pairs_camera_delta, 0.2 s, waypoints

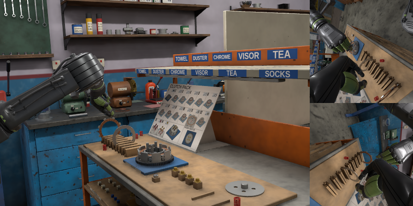R -181 43 1288, 61 72 32, -56 11 82, 4, tips 15 33 124, 16 60 125, 6 43 74, -10 40 66, -21 39 59. L -252 15 1439, 43 80 42, -38 -26 89, 1, tips 15 -35 124, 16 -59 125, 6 -44 74, -10 -40 66, -22 -39 59. Base. Camera 398, -5 -99 -14

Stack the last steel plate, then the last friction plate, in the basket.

R: position x=-6 y=+10 z=+45 rotation rx=+4.2 ry=+3.2 rz=+8.3 thumb thumb_x=+0 thumb_y=+0 thumb_z=+0 index index_x=+0 index_y=+0 index_z=+0 middle middle_x=+0 middle_y=+0 middle_z=+0 ring ring_x=+0 ring_y=+0 ring_z=+0 little little_x=+0 little_y=+1 little_z=-1 | L: position x=-6 y=+7 z=+45 rotation rx=-7.6 ry=-5.0 rz=+0.7 grip=+1 thumb thumb_x=+0 thumb_y=+0 thumb_z=+0 index index_x=+0 index_y=+0 index_z=+0 middle middle_x=+0 middle_y=+0 middle_z=+0 little little_x=+0 little_y=+0 little_z=+0 | base forward=+0 left=+0 turn_left=+0.0
